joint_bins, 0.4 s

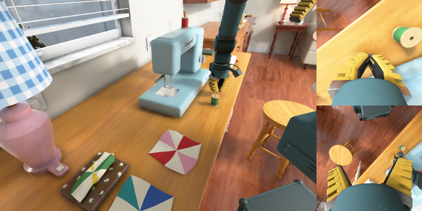R joints -19 14 0 123 -24 52 36, 419 -103 314, 0 0 -100, 0 100 0, 87. L joints -13 63 -11 92 -20 30 31, 576 80 33, 0 -1 -100, -9 100 -1, 0. Torso joints 116. Camera -21 513 402, 81 -21 -54, -28 -96 -4

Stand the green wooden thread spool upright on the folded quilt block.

128 128 128 128 128 128 128 254 125 101 125 155 127 127 127 117 128
